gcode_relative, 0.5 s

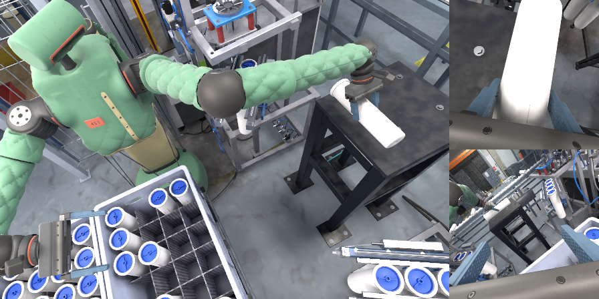R 706 -14 1239, 23 93 -27, 89 -32 -33, 110. L 623 869 1034, 49 3 -87, 0 -100 -3, 69. Camera 963 271 1792, -51 10 -85, 42 89 -14

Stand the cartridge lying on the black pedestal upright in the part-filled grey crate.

T1 G91 G1 X-0.2 Y-0.7 Z0.1
T2 G91 G1 X-1.2 Y-2.2 Z3.5 A0.0 B0.0 C0.0 S58.9
